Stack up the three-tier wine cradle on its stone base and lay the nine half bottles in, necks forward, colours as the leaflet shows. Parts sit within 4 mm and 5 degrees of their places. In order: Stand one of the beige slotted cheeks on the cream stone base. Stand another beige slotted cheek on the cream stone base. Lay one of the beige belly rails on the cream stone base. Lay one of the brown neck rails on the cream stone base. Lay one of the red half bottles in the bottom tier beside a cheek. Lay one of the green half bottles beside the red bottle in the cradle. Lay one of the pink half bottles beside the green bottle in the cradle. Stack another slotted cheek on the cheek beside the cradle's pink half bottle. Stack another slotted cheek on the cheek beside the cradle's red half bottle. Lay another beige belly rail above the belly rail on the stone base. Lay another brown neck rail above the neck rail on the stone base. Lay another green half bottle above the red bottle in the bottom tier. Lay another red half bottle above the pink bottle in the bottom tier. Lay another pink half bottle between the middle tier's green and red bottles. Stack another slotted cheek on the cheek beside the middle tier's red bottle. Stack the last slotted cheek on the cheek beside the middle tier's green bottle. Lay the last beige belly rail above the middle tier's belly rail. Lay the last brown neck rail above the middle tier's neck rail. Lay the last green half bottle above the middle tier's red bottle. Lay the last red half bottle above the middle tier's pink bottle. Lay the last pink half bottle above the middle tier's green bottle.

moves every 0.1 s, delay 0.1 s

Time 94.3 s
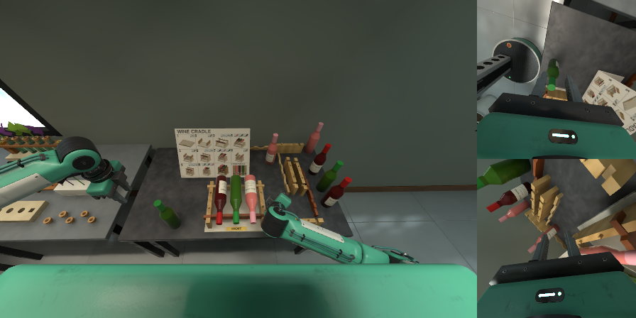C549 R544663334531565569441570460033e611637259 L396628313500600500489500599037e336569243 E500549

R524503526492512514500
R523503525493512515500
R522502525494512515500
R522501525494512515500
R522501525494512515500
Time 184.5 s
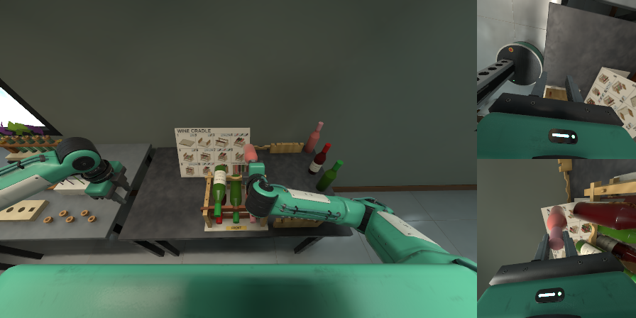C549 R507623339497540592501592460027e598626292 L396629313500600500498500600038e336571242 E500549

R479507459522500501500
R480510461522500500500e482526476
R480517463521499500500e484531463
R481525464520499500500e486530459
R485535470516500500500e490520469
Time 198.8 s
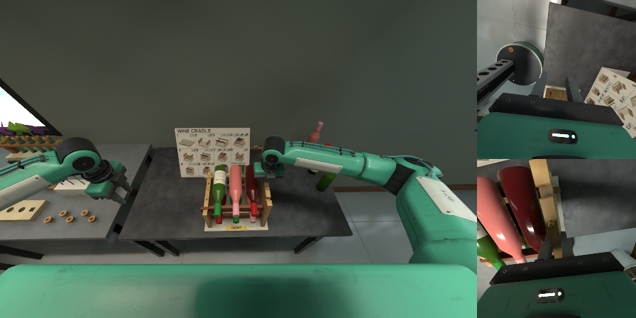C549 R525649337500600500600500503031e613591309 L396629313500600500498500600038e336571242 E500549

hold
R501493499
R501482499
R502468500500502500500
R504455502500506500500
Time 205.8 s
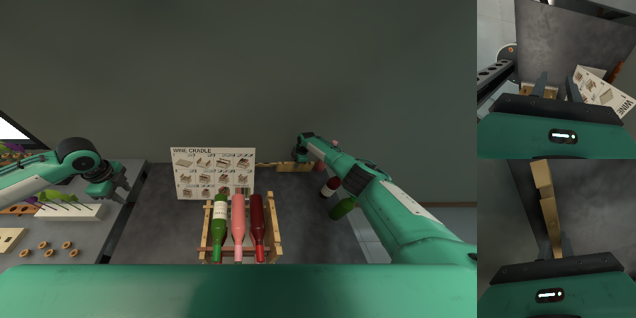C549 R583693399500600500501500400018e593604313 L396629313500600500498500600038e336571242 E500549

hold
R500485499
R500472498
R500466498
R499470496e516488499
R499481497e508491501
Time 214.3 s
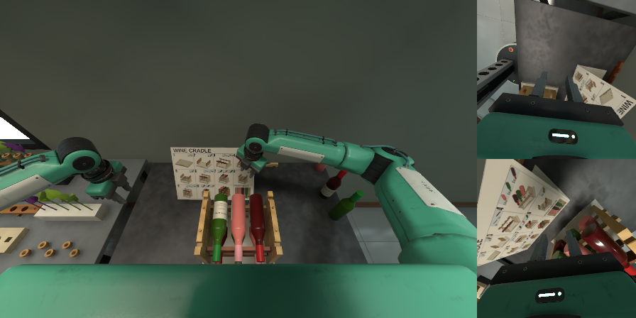C549 R509640351489599510572515432037e603590315 L397629313500600500498500600038e336571242 E500549

R541510541504520503500
R542510541504520502500
R541510541504519502500
R539512541504519502500
R536517540504519502500
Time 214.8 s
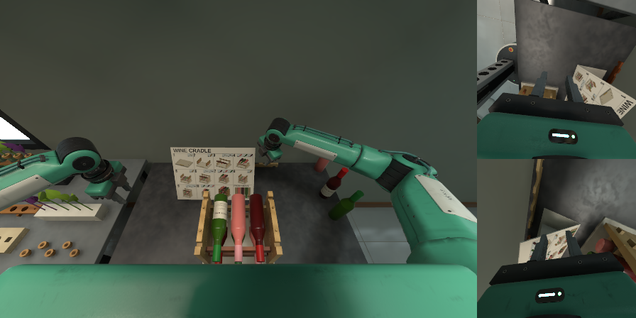C549 R529646373490597520543523413037e612591309 L396629313500600500498500600038e336571242 E500549

R533525539504519501500
R529532537504519501500
R524538535504519501500e487513502
R520543532504518501500e482515504
R515547529504515500500
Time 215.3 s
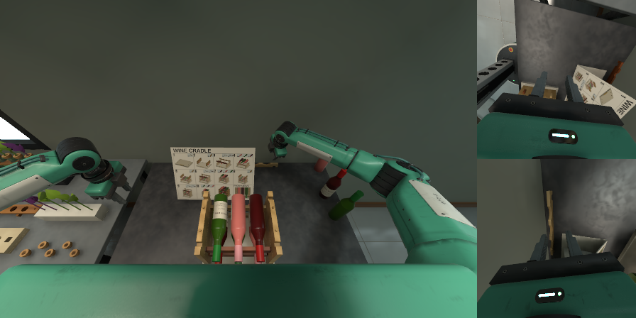C549 R543664393496596528512529405037e608597309 L396629313500600500498500600038e336571242 E500549

R509550525503511500500
R505544520503507500500
R502534512
R501521506
hold
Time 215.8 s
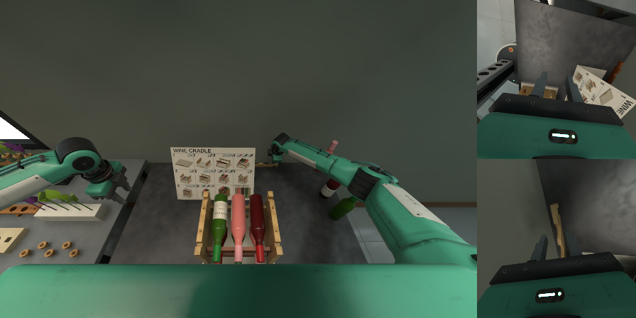C549 R546684402499595532501532405037e597606310 L396629313500600500498500600038e336571241 E500549

hold
hold
R500499499
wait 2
R499499499
hold
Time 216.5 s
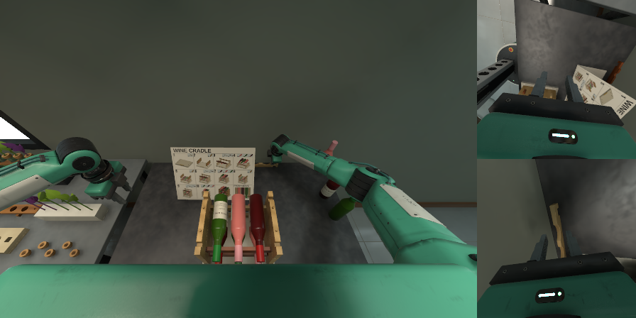C549 R546685402499595532501532405037e596606310 L396629313500600500498500600038e336571242 E500549

hold
hold
R502512503
R503525507
R502533508
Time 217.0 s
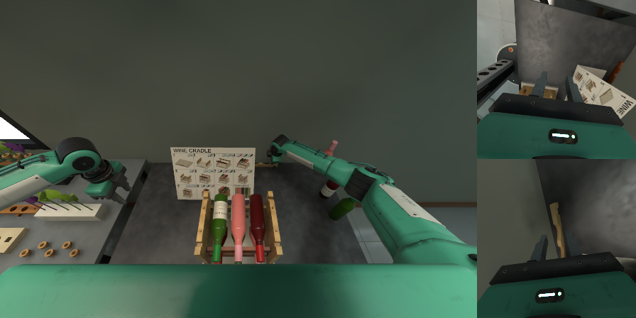C549 R546688404499595532501532405037e592608311 L396629313500600500498500600038e336571242 E500549

R500531508500501500500
R500525506
R500517505
R501509503
R500504501
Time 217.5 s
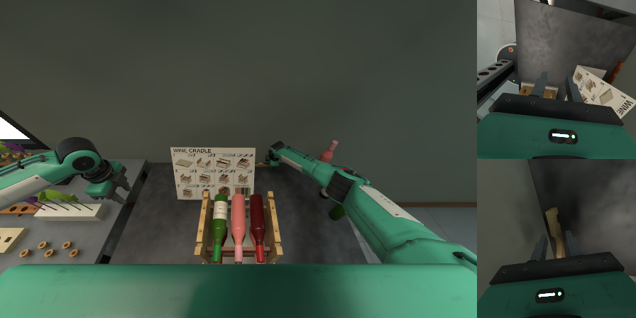C549 R546701408500595531500531405037e581612312 L397629313500600500498500600038e336571242 E500549

hold
hold
hold
R501499499500500500462
hold
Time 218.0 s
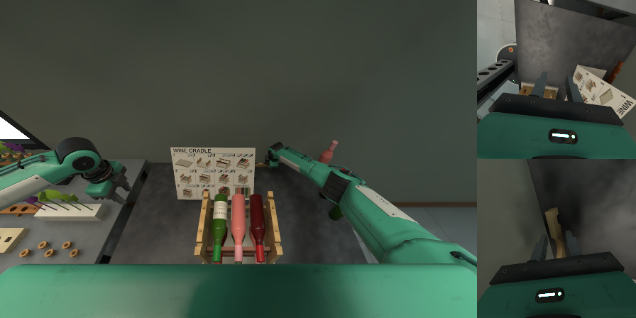C549 R546702408500595532500532405036e580612312 L397629313500600500498500600038e336571242 E500549

R501498499
hold
hold
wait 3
R501498498
hold
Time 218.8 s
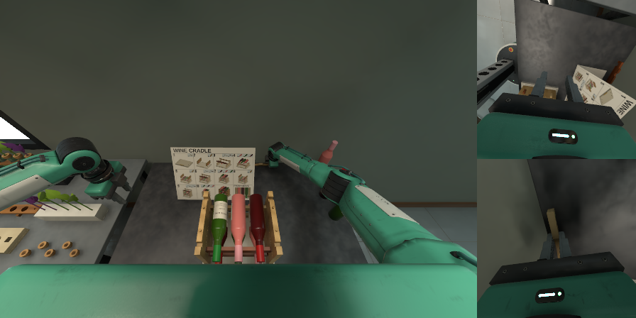C549 R546702408500595532500532405011e580612312 L397629313500600500498500600038e336571242 E500549

R502499498
hold
hold
R501487499
R500475498
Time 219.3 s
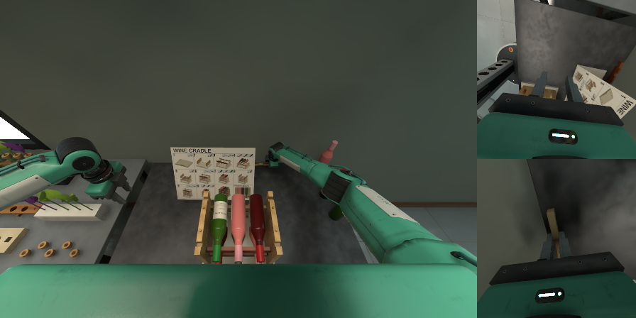C549 R546701408500595531500531405011e582611312 L397629313500600500498500600038e336571242 E500549

R501468498e519487503
R501471497
R501481498
hold
hold
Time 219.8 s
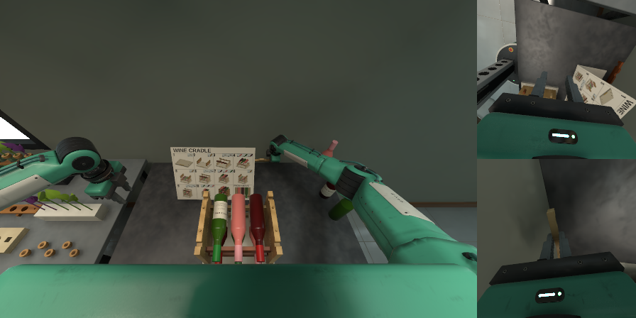C549 R546689408500595532500532405011e589607313 L396628313500600500498500600038e336571242 E500549

hold
hold
R501499498
R501493498
R501482498
R500466498
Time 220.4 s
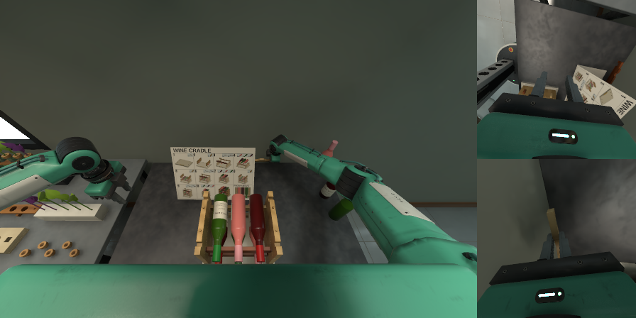C549 R546688407500595532500532405011e591606313 L396628313500600500498500600038e336571242 E500549

R499452497
R499443496
R498441494498500500500e516475505
R498441492497500500500e513474506
R497443489495500501500e510475506
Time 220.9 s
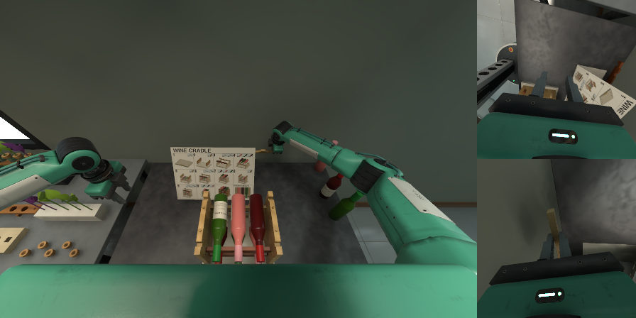C549 R545662406500595531500531405011e601595314 L396628313500600500498500600038e336571242 E500549

R496443485495500501500
R496444480494500500500
R493448473494500500500
R490454464494500501500
R487466454494499501500
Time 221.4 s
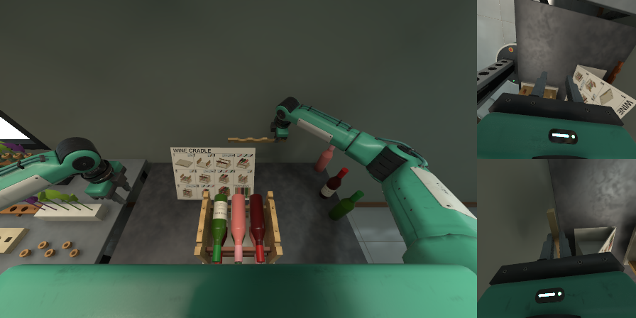C549 R542635396500597522500522403011e607585315 L396629313500600500498500600038e336571242 E500549

R486479447494500500500e512494495
R485492443493500500500
R484498441493500500500
R484500441493500501500
R484500441493500501500
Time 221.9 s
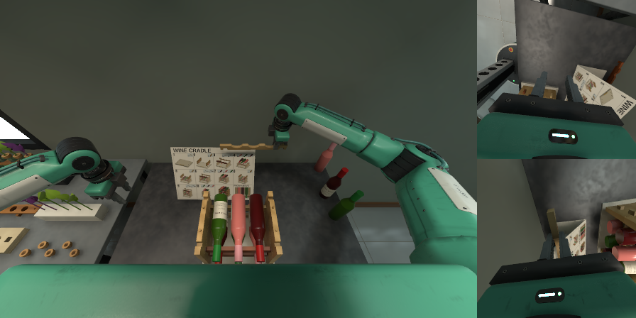C549 R535627368500599513501513401011e613585311 L396629313500600500498500600038e336571242 E500549

R484500441493500500500
R484501439494500500500
R483502439494500500500
R483503440495500501500
R482504444496499501500e496501502
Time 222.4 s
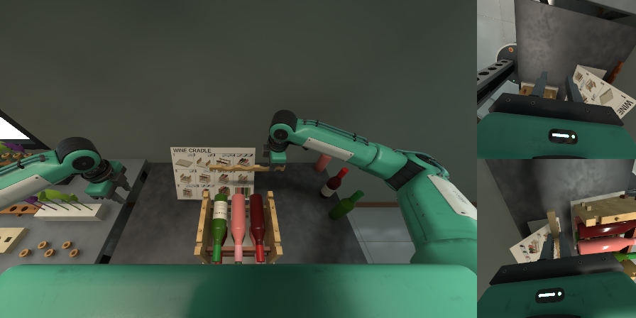C549 R527628338500600503500503400011e614590309 L396629313500600500498500600038e336571242 E500549

R483508446e495495505
R486512457498500500500e494500504
R492517472
R497515487
R500508495
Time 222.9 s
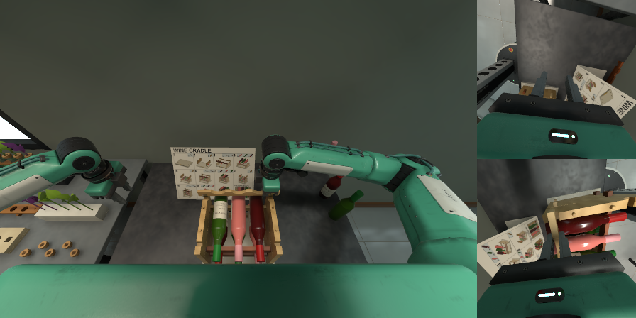C549 R520634318500600500501500400011e612592309 L397629313500600500498500600038e336572242 E500549

hold
hold
hold
R500505500
R501510501500500501500
R501512500
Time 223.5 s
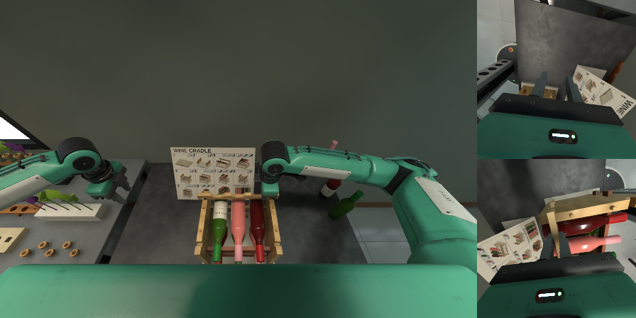C549 R520637318500600500501500400011e612593309 L396629313500600500498500600038e336571242 E500549

R502510500
R502509499
R502507499
R501504499
R500504499
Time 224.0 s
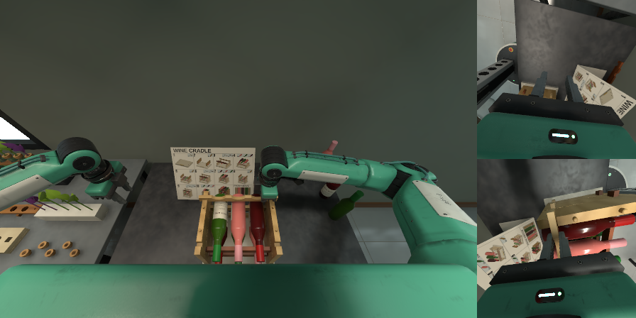C549 R520642318499600500501500400011e613595307 L396629313500600500498500600038e336571242 E500549

R500505499
R501506499
R502506499
R501506499
hold
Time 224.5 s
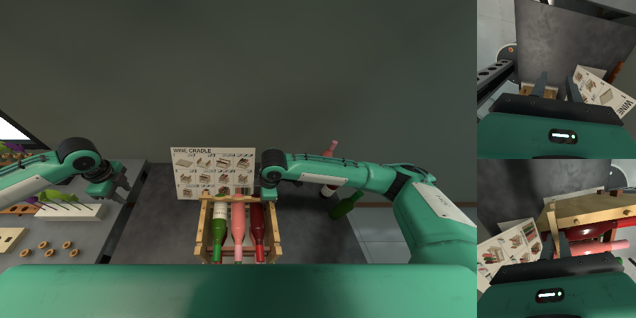C549 R520644318498600500501500400011e613596306 L396629313500600500498500600038e336571242 E500549

hold
hold
R501494499
R501486499
R500480499
R501480499
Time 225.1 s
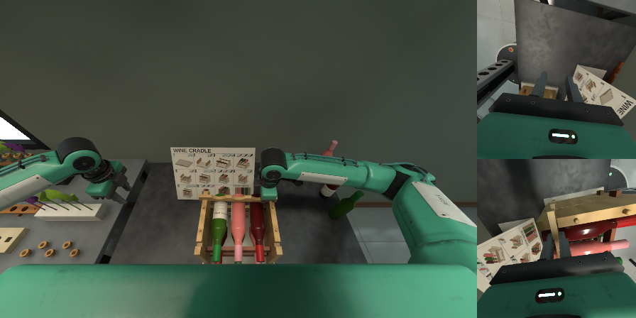C549 R520641318499600500501500400011e612595308 L396629313500600500498500600038e336571242 E500549

R501487499
hold
R501499499
hold
hold
R501500498500500498500
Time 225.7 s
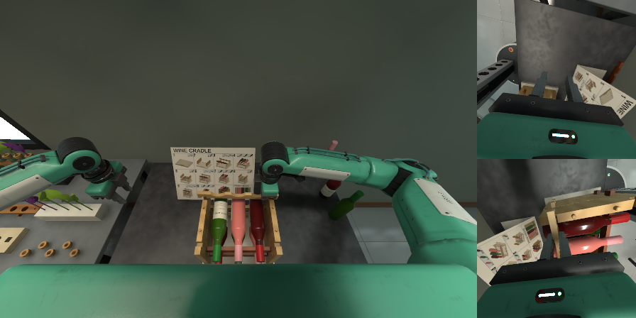C549 R520637318499600500501500400011e612593308 L396629313500600500498500600038e336571242 E500549

R502501498500501496500
R501502499500501496500
R501503500500500497500
R501505499
R501508498
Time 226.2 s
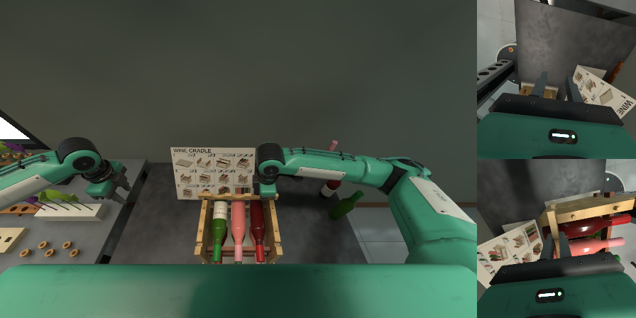C549 R520638318505600499500499400011e609594310 L396629313500600500498500600038e336571242 E500549

R501508498
R502507499
R501505499
R500505498
R500504498
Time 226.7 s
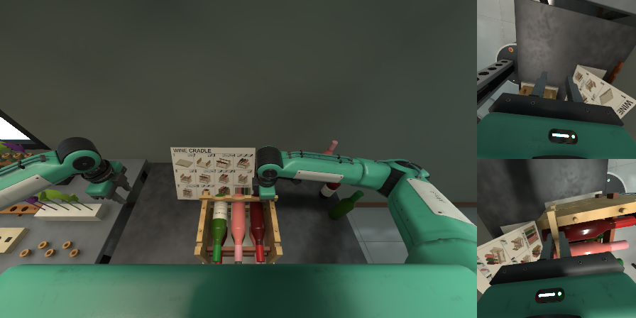C549 R520642318505600500500500400011e609595309 L396629313500600500498500600038e336571242 E500549

R501505498
R502505498
R502505498
hold
hold
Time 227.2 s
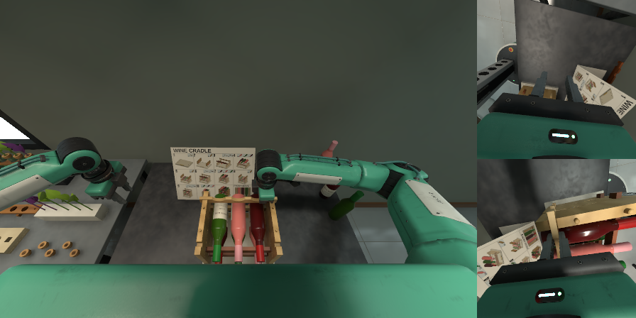C549 R520645318505600500500500400011e610596308 L396629313500600500498500600038e336571242 E500549

hold
R501500498500500500514 L502503506500500500496
R501500498500500500512 L502509514501500499500
L503521526502500497500
L504532535503501494500
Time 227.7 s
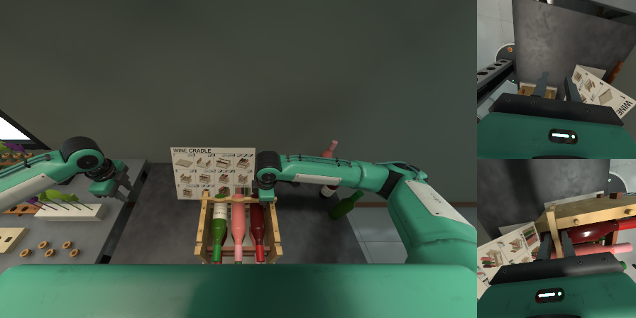C549 R520645318505600500500500400023e609597309 L397632317501600501498499600034e338578245 E500549

L507539541504502492500
R501497499 L507540542505501492500
R501490499 L507539542506501492500
R503481498 L506537542506501491500
R512477498 L506535543506501491500
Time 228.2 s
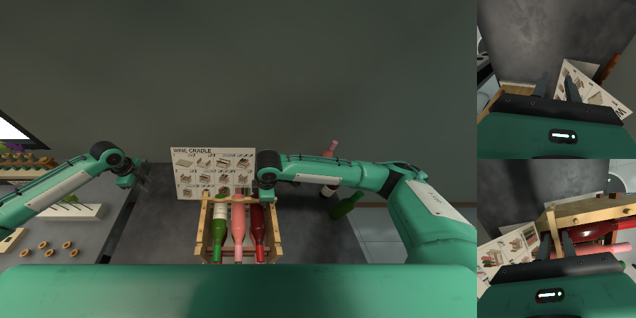C549 R520643318505600500500500400023e610595309 L399652338516599507499493600034e346596254 E500549

R524478497 L505534545506501491500
R538482495500500501500 L505533547506501491500
R549485494 L504532548505501492500
R554490493500500501500 L502531549505501492500
R556493493500500501500 L501531549505501492500
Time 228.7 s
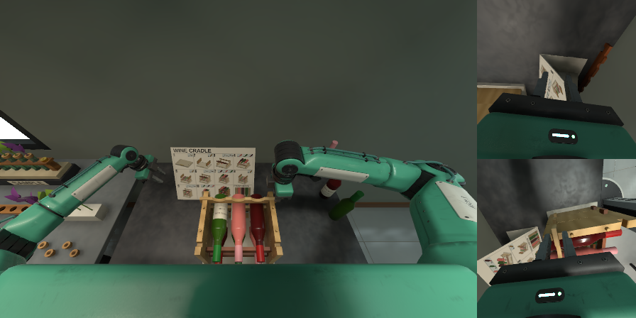C549 R537633316504600500500500400023e628587297 L401670363532594515500485599034e359611267 E500549

R554494494500500501500 L498529547504501494500
R553493494500500501500 L497527543503500497500
R554494495500500501500 L497523533502500499500
R555494496500500501500 L498517520
R555492496500500501500 L498508509
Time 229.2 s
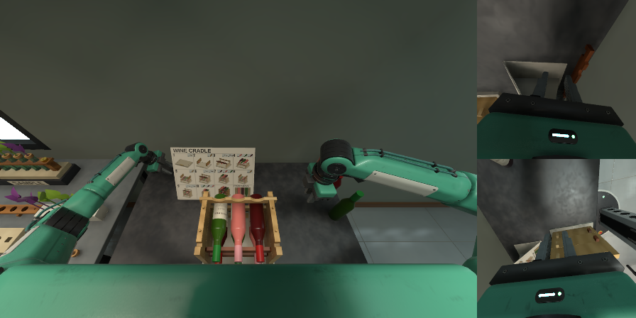C549 R565630314502600500500500400023e649575270 L400685383539590518500481598034e374616283 E500549

R554491496500500501500
R552492498500500501500
R547494500
R537499500
R524503501
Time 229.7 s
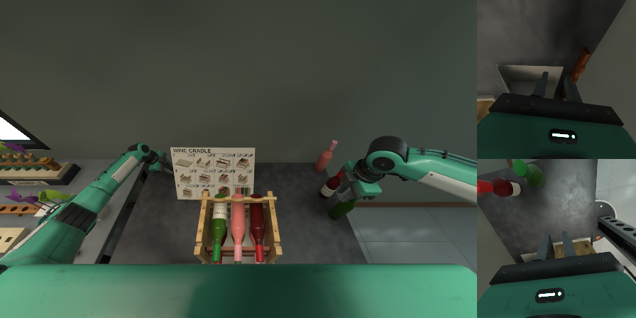C549 R591627314500600500500500400023e658563248 L399686385539590518500480598034e374617284 E500549

R511503500
hold
hold
hold
hold
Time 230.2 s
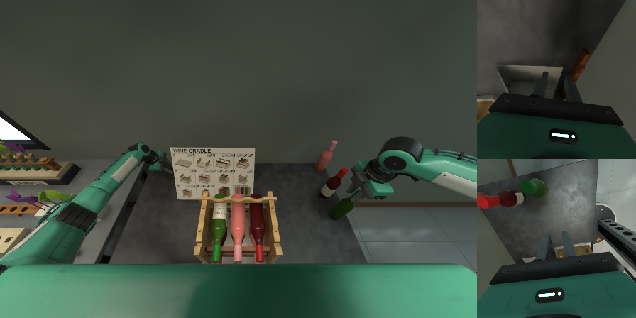C549 R596628314500600500500500400023e658562245 L399686385539590518500480598034e374617284 E500549

hold
R499500499
R498500499
hold
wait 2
B504500500
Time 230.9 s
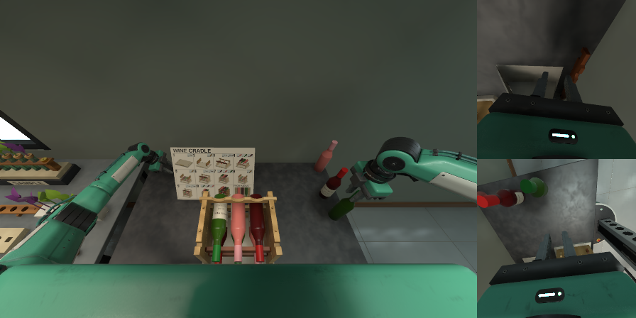C549 R595628314500600500500500400023e658562246 L399686385539590518500480598034e374617284 E500549

B515500500
B528501500
B536501500
L500503503 B536501500
B529501500
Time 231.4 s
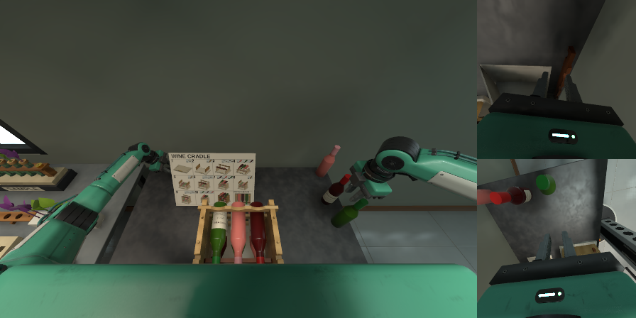C549 R595629314500600500500500400023e658562245 L399687385539590518500481598034e375617283 E500549

B515501500
hold
hold
hold
hold
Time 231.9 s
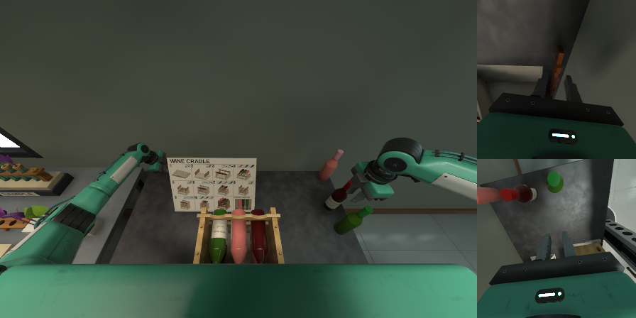C549 R595628314500600500500500400023e658562247 L399685386539590519500480598034e374617285 E500549

hold
hold
hold
hold
R500499498
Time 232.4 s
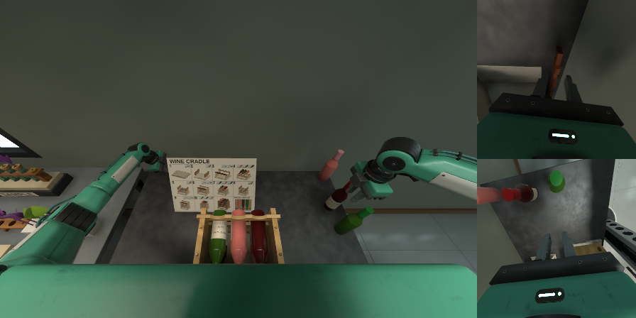C549 R595628314500600500500500400023e658562246 L399686385539590518500480598034e374617284 E500549

hold
L503505501
R499499499 L509515503
L513525505
L514529505501499500500
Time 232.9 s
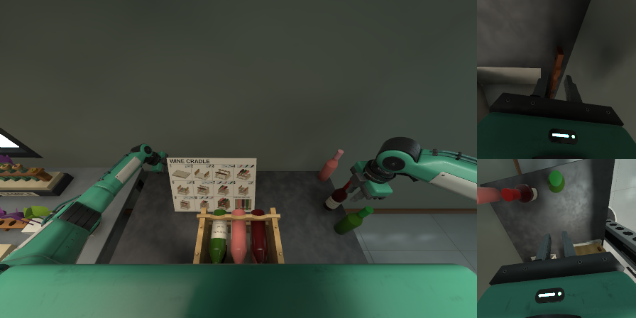C549 R595628314500600500500500400023e658562246 L402692387539590518500480598034e379619286 E500549

L512527505
L509522503
L506513502
L503507500
hold
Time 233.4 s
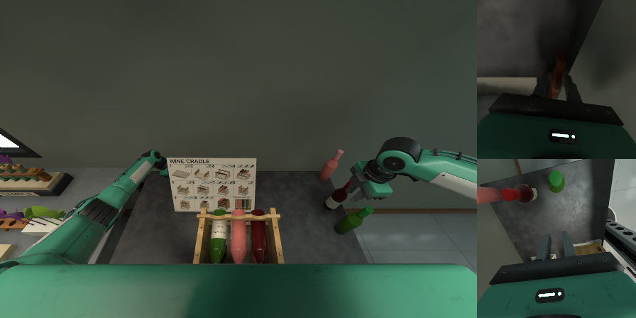C549 R595628314500600500500500400023e658562246 L407702389539590519499480598034e386621290 E500549

L500500499
L500499499500500500466
hold
L499499499
hold
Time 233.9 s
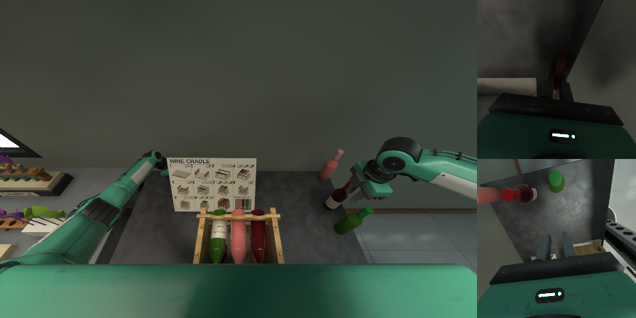C549 R595628314500600500500500400023e658562246 L407702389539590519499480598012e386621290 E500549

hold
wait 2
L500487498
L501475498
L500469499
L500472499
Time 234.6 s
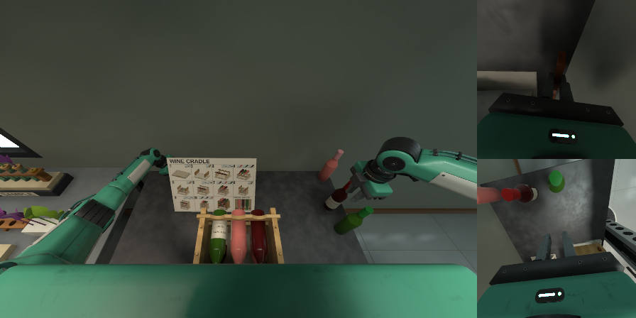C549 R595628314500600500500500400023e658562246 L407695388538590519499480598011e382620288 E500549

L500482499
hold
hold
hold
hold
hold
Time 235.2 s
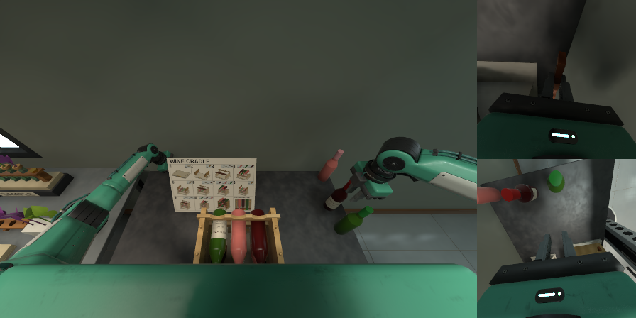C549 R595628314500600500500500400023e658562246 L407690388539590519499480598011e380619287 E500549

L500498500
hold
hold
hold
L500487499
L501474499
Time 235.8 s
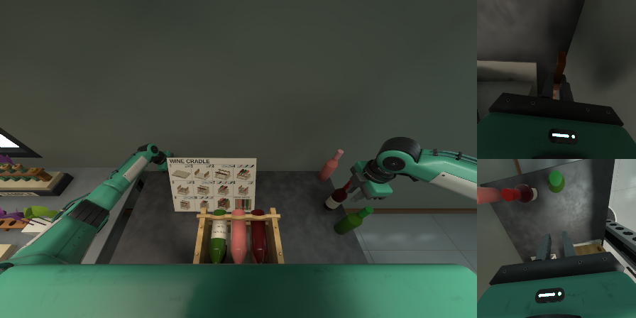C549 R595628314500600500500500400023e658562246 L407689389539590519499480598011e380619287 E500549

L502458498
L503448496499500500500
L504441495e482481501
L504440494498501499500
L506441492497501499500
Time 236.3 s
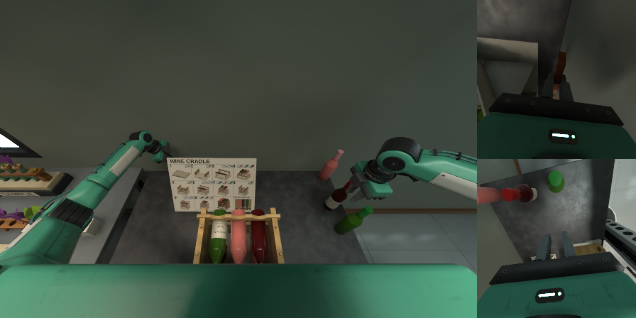C549 R595628314500600500500500400023e658562246 L409663387538591518499481598011e371611285 E500549

L509443489497500499500
L513444484497500499500
L516447478496500499500
L523455472
L529463466497500500500
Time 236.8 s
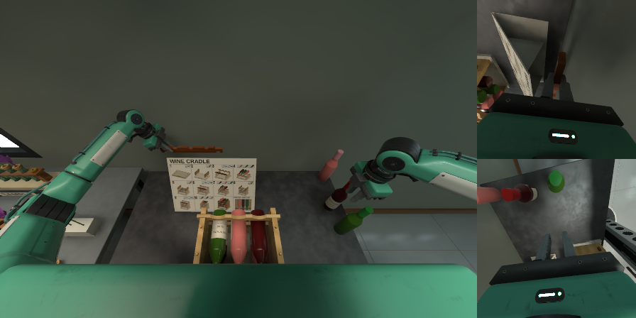C549 R595628314500600500500500400023e658562246 L416636378539591514499486599011e364604284 E500549

L533476460496501500500
L535485457496501499500
L537491455496500499500
L538492454497500499500
L539492455497500499500
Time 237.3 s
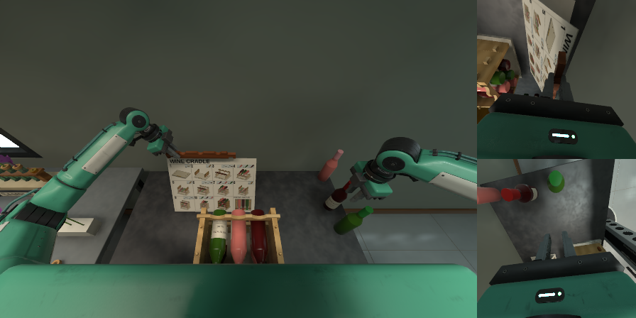C549 R595628314500600500500500400023e658562246 L435628357538592509499491600011e362606280 E500549

L539492456496501499500
L539492456496501499500
L539493456496500499500
L538493456497500500500
L538493456497501500500
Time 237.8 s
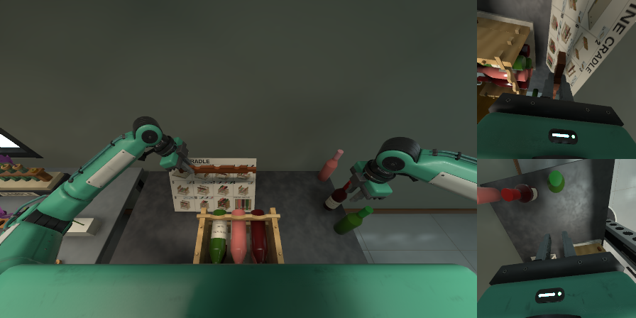C549 R595628314500600500500500400023e658562246 L455624335538592504499497600011e366610281 E500549

L538495457497501499500
L535498460
L527503468
L517507478499500500500
L508505488
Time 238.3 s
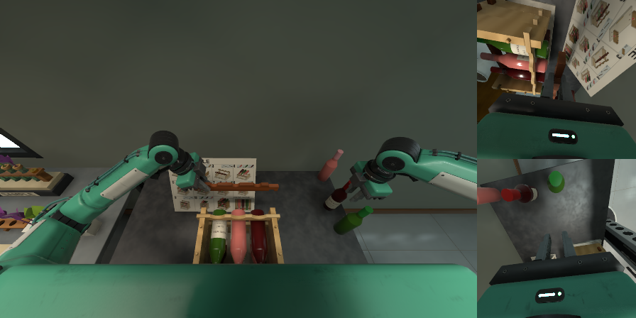C549 R595628314500600500500500400023e657562246 L471625318539592501499499600011e373616284 E500549

hold
L499499499
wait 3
L499500499
L498500499
hold
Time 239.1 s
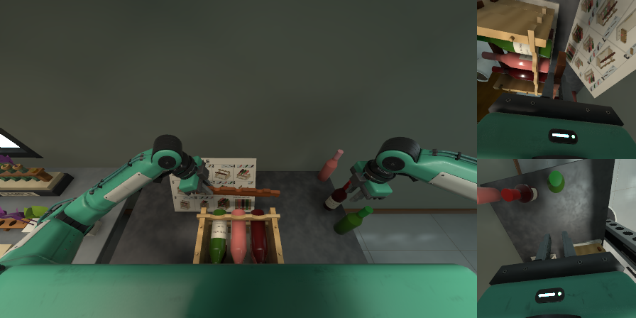C549 R595628314500600500500500400023e658562246 L471626317539592500499500600011e373616284 E500549

hold
hold
B497500500
B488500500
B474500500
B460500500
